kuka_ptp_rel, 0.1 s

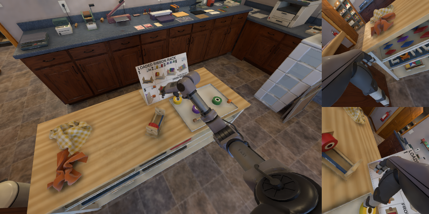R joints 25 37 94 45 -81 -30, 577 -463 151, 9 -18 -98, 86 50 -1, 84, tips 15 -3 124, 25 96 125, 5 97 125, -15 97 122, -38 95 106. L joints -34 50 127 19 -50 37, 352 400 24, 0 0 -100, -100 0 0, 96, tips 15 12 123, 26 -105 124, 5 -106 125, -16 -106 122, -40 -102 103. Torso joints 400. Base. Head -42 52. Camera 216 -50 746, 46 -41 -79, -67 -74 0

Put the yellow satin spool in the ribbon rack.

R: PTP_REL {A1 -1.42, A2 -0.06, A3 0.05, A4 -2.62, A5 3.01, A6 -1.61}
L: PTP_REL {A1 0.00, A2 0.10, A3 -0.03, A4 0.03, A5 0.05, A6 0.06}
